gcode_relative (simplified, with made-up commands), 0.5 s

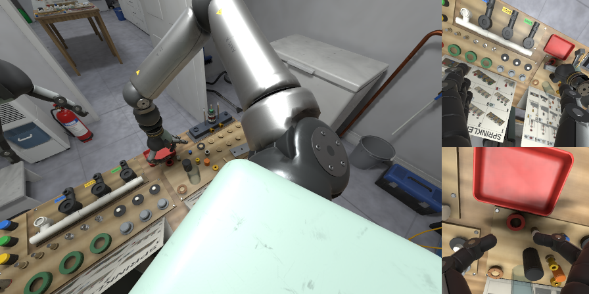R 503 -269 55, 0 0 -100, -3 -100 0, 48, tips 0 -35 132, 23 102 129, 0 31 131, -23 102 129. L 557 -67 363, 0 0 -100, 0 -100 0, 126, tips 0 76 145, 23 -74 147, 0 -74 147, -23 -74 147. Camera 96 -66 621, 33 -52 -79, -84 -54 0

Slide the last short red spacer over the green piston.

T1 G91 G1 X0.5 Y-0.1 Z-1.1 A0.0 B0.0 C0.0 S43.4
T1 M100 (thumb) 0.0 3.0 -3.3
T1 M100 (index) 0.0 0.9 0.1
T1 M100 (middle) 0.0 -1.0 0.1
T1 M100 (ring) 0.0 1.1 -0.1
